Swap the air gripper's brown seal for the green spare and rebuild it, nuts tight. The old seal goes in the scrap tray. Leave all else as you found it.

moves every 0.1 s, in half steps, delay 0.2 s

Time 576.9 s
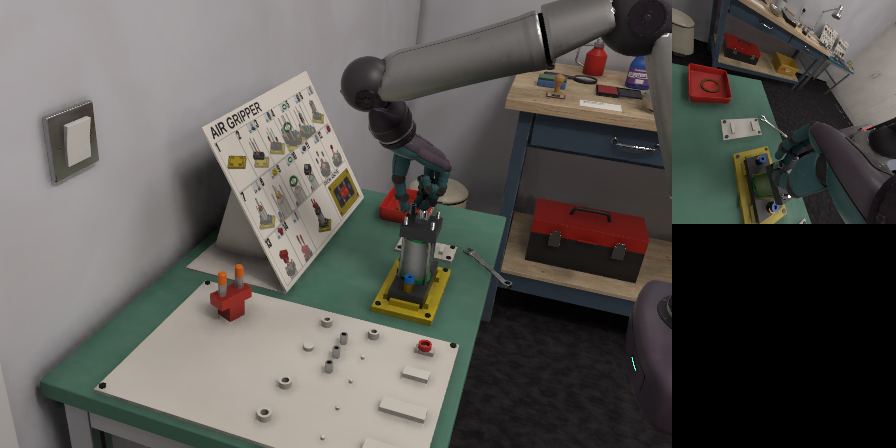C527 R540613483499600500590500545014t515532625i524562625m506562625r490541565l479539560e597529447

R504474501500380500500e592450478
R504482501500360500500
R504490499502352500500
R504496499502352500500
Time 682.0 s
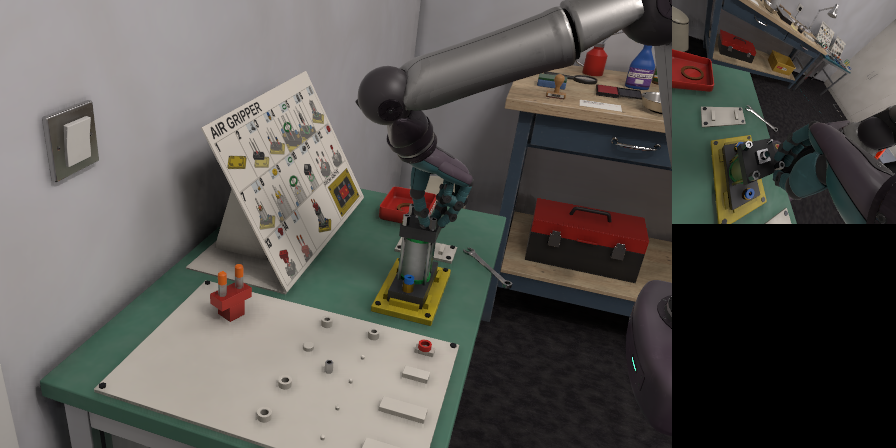C527 R546613469500600500590500543012t514533624i524560625m506560625r490542558l478541552e603527451

Rr500498505l500500503
Rr500499504l500500503
Rr500500502l500500502
Rr500500502
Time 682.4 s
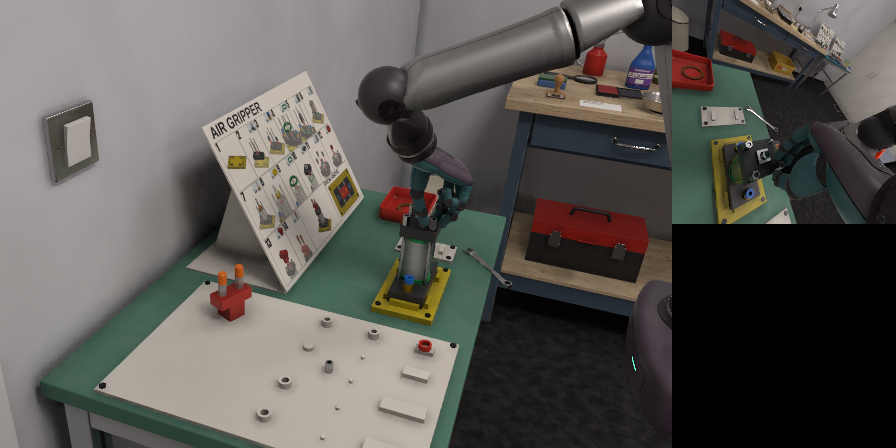C527 R546613469500600500590500543014t515532624i524561625m506561625r490540565l478539558e603527451

R504496501500498500500l500500501
R504488501500482500500
R506480501500460502500
R506474501500426502500
R506474501500394502500
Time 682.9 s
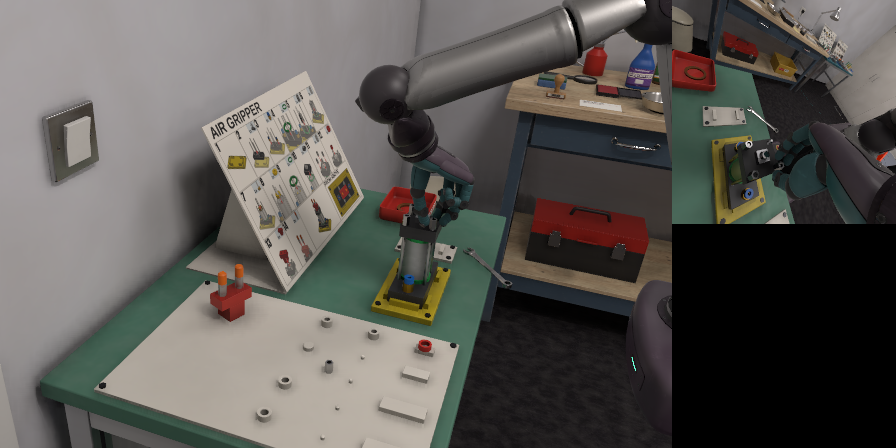C527 R546611469500600500586500550014t515532624i524561625m506561625r490540566l478539559e605526450

R504480501500372500500
R504488501502360500500m501500500
R504494501502356500500
R504496501502356500500
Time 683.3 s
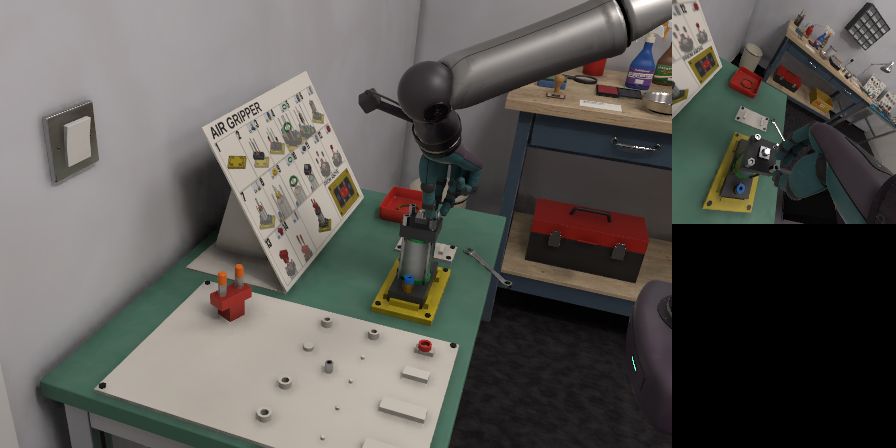C527 R546608469499600499540501591014t515532624i524561625m506561625r490540566l478539559e618519444

R504498499502362500500
R504498499502368500500
R504498501502384502500
R504496502502400502500
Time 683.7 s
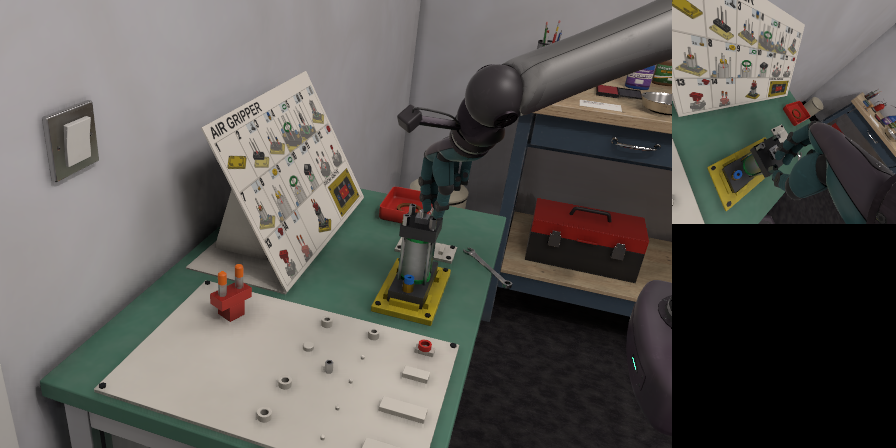C527 R547608469501600499465502594014t515532624i524561625m507561625r490540566l478539559e636515435

R504496502501414504500
R501496504501424504500
R501496504501428504500
R499496506501432504500
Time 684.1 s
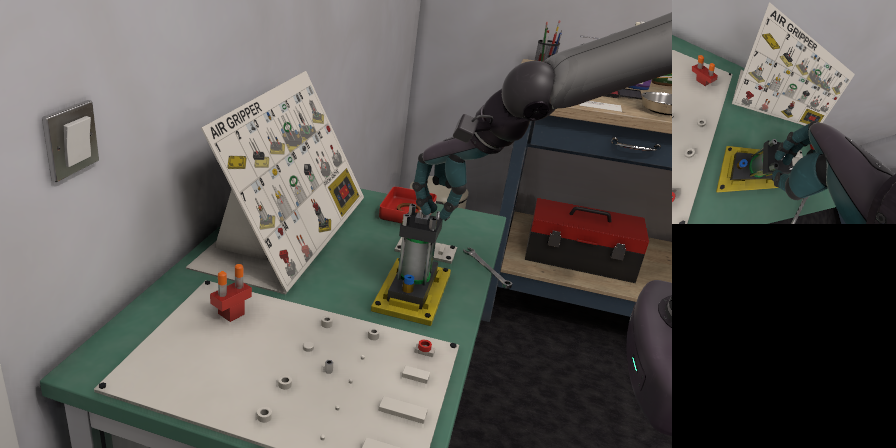C527 R547608468501600499423502564014t515532624i524561625m507561625r490540566l478539559e644515428

R499496506502434502500
R499498504500432502500
R499498504500428502500
R500498502499424504500
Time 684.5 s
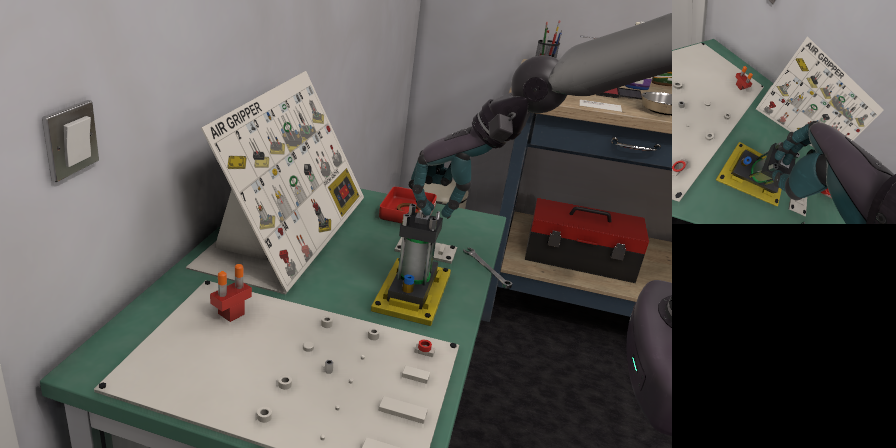C527 R547608469501600500405501532014t515532624i524561625m507561625r490540566l478539559e644515428

R500498502499414504500
R498498502500398502500
R498496502500380502500
R498498504500368502500e429516594
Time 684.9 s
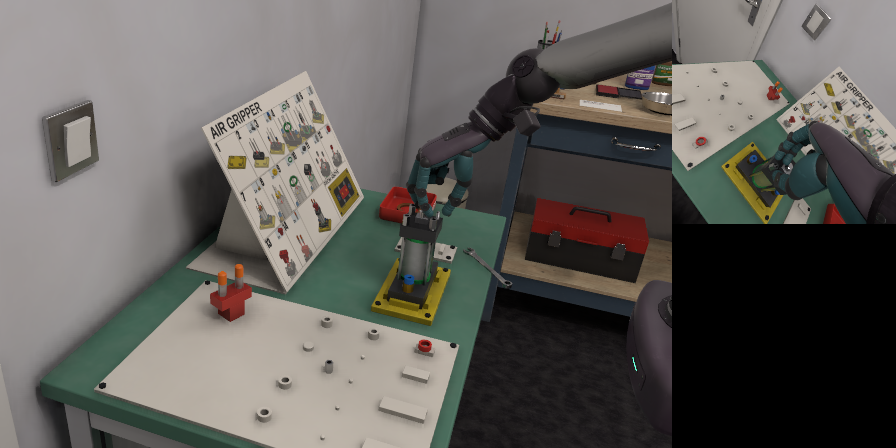C527 R547608469501600500401501487014t515532624i524561625m507561625r490540566l478539559e638515433

R500500502498360502500
R502508502498358502500
R504518502498362502500
R504524502498378500500
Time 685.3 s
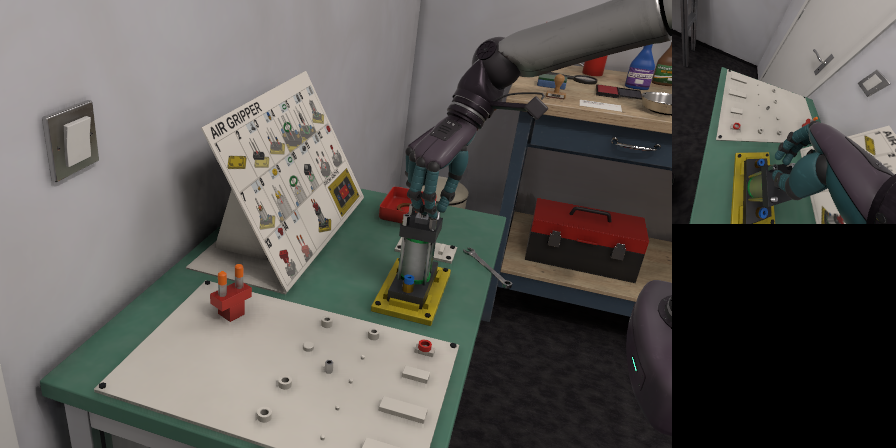C527 R546608469500600501435501424014t515532624i524561625m507561625r490540566l478539559e627518448

R502526502498404500500
R502518500500440500500
Rt500504500i500496500m500496500
R504502501500488500500
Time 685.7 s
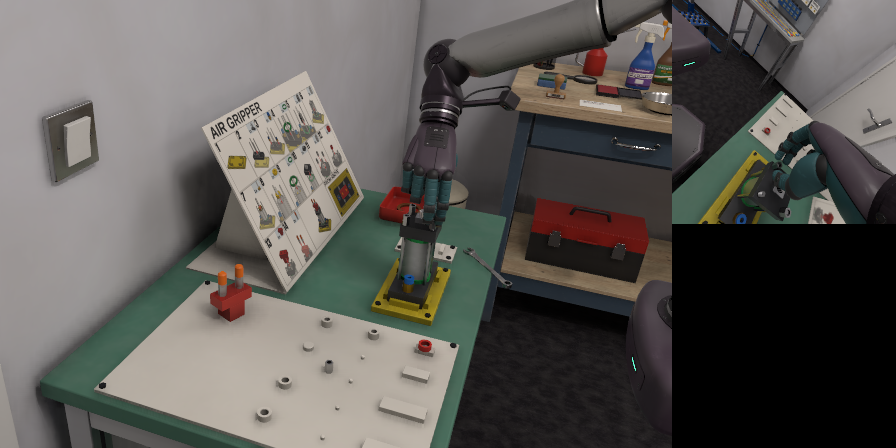C527 R546612470500600500487500401014t515532624i524561625m507561625r490540566l478539559e617524460

R502500500i500496500m500495500
Rt500503500i500496500m500495500
Rt500503500i500495500m500495500
Ri500501500m499500500
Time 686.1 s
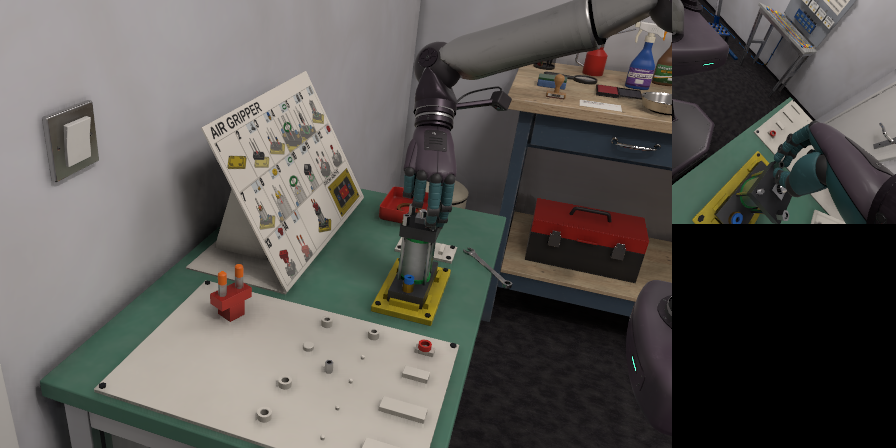C527 R546612469500600500492500400006t515536624i524557625m507557625r490540566l478539559e616524461

Rt500501499i499499499m499499499
Rt500505498i499497498m499497498r500500499l501500499
Rt501508497i499494498m500494498r500500497l501500497
Rt501506499i499495499m500496499
R502498500500516500500m500497499r500500497
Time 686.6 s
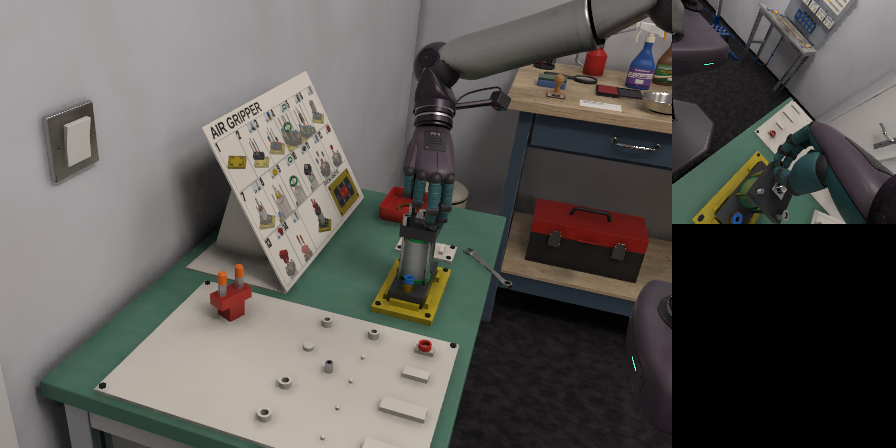C527 R546613470500600500492500400003t515538623i524556625m506555625r490540566l479539559e616524461

R502498500500558500500r500500497l501500498
R504498499500600500500t500507498i499495498m500496498l501501498
R504500499500630500500r500500497l500501498
R504500499500638500500m500496499r500500497l500500498
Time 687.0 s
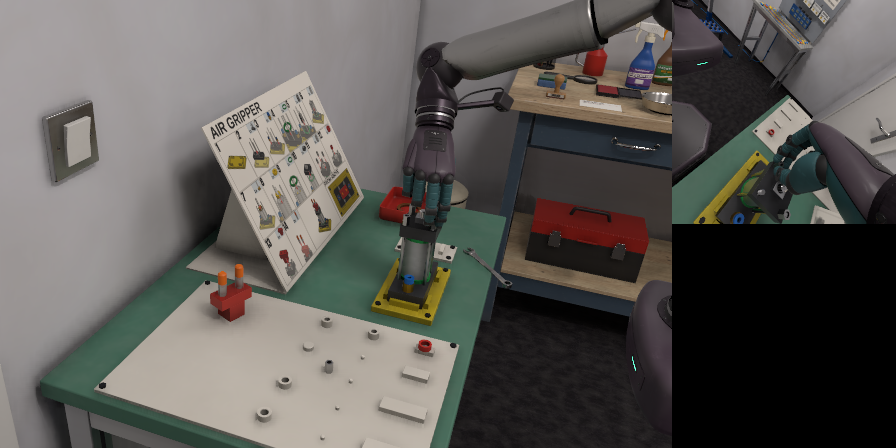C527 R546612470500600500476500403002t516538624i524556626m506554625r490540562l479539556e620522457

R504498501500634500500t500508498i499495499l500500498
R504498501500622502500t501510497r500501497l500501498
R504498501500606502500t501511496i498494498m500496498
R502500500500590502500l500501499
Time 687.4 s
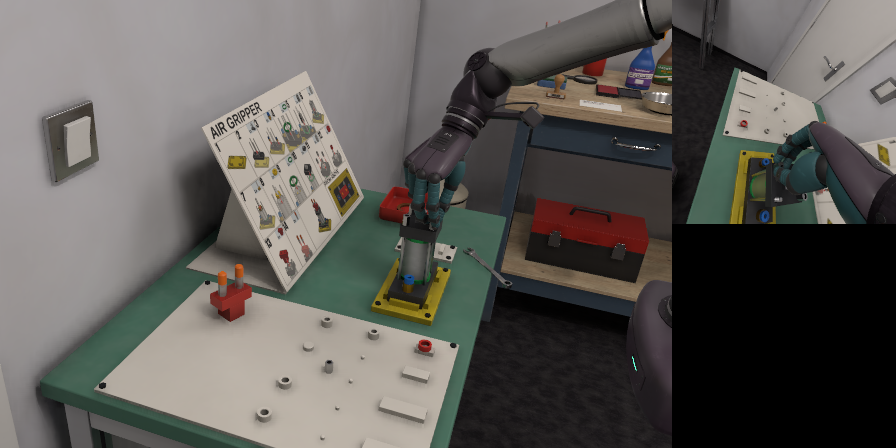C527 R547612469501600500417501444001t515538624i524555625m506554625r490540559l479540553e631516443

R502500500500576502500m500495497r499501499l500501499
R502498500502568502500
R502498500502562500500
R502498500500558500500r500501499
